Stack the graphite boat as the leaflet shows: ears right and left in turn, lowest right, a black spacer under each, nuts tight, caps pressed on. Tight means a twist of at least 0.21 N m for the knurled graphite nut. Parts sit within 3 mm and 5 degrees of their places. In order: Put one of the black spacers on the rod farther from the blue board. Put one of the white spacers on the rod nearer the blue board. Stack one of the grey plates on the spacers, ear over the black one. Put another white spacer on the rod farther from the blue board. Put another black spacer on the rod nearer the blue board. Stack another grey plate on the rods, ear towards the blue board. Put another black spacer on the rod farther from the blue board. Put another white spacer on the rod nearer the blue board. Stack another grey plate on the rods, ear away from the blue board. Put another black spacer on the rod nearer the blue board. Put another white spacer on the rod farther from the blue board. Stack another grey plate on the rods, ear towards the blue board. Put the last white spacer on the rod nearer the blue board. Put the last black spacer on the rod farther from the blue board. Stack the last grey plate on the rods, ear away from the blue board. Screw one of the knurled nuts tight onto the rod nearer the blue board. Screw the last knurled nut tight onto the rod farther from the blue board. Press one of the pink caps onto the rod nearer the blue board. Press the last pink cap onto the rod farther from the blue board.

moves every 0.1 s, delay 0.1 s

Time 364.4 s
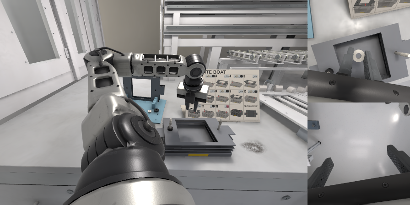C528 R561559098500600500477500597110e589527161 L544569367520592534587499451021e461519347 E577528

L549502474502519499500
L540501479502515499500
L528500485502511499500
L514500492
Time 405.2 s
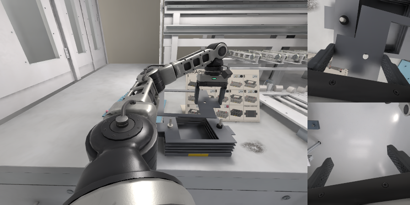C528 R561559098500600500477500597110e588526161 L564566368500598479400501506092e502534353 E577528

L527516471486496501500
L519512480490497501500
L509506490495498501500
hold
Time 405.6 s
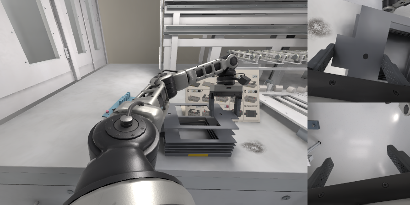C528 R561559098500600500477500597110e588526161 L574572357500592462400500501092e509537352 E577528

hold
hold
hold
hold
L500503500
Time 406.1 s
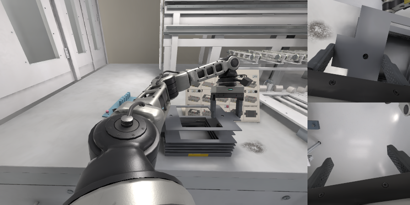C528 R561559098500600500477500597110e588526161 L575572356500592461400500500092e509537352 E577528

L501507500499500501500
L500508500
L500506500
L500505500
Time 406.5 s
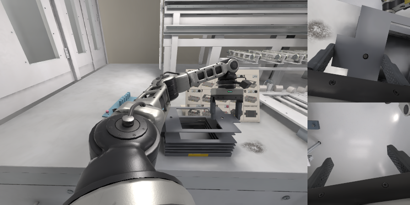C528 R561559098500600500477500597110e588526161 L575575357500592460400500500092e509538352 E577528

L500505500
L499506500
L499505500
L500503500
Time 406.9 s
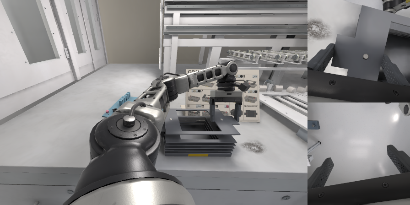C528 R561559098500600500477500597110e588526161 L575578357500592460400500500092e509539352 E577528

hold
hold
hold
L499506500
L499512500
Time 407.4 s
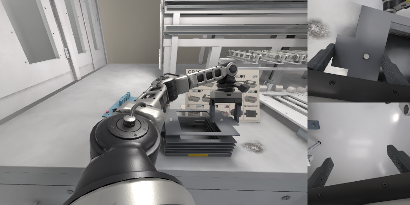C528 R561559098500600500477500597110e588526161 L575578357500592460400500500092e509539352 E577528

L499513500
L500511500
L500506500
L500502500500500500514
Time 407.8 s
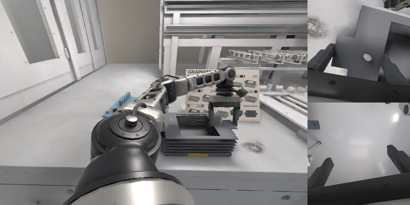C528 R561559098500600500477500597110e588526161 L575584357500592460400500500092e508541352 E577528

L500501500500500500512
hold
hold
hold
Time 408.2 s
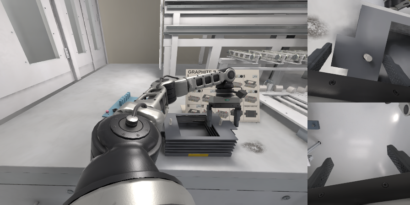C528 R561559098500600500477500597110e588526161 L575584357500592460400500500104e508541352 E577528

hold
L500490500
L498479501e500490501
L492470506502496501500
L483468512503492503460
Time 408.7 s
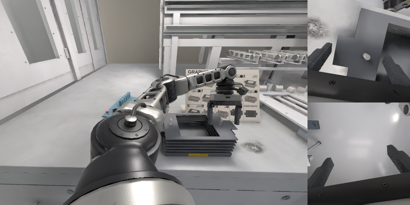C528 R561559098500600500477500597110e588526161 L574578357500592460400500500104e507538352 E577528

L471481521504487504460
L462496528505483505460
L457504532506481506500
L457504532507481506500
